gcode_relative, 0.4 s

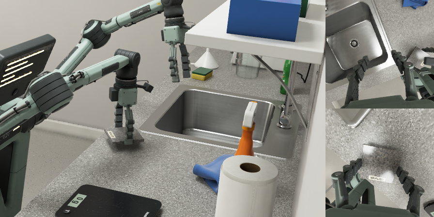R 414 186 943, 0 0 -100, 60 -80 0, 99. L 533 380 1100, 24 -11 -97, -18 -98 7, 70. Camera 929 -1228 1623, -25 90 -36, 95 30 7

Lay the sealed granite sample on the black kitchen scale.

T1 G91 G1 X25.8 Y-76.4 Z25.8 A-0.1 B0.2 C-5.4 S88.0
T2 G91 G1 X0.3 Y-0.2 Z-0.4
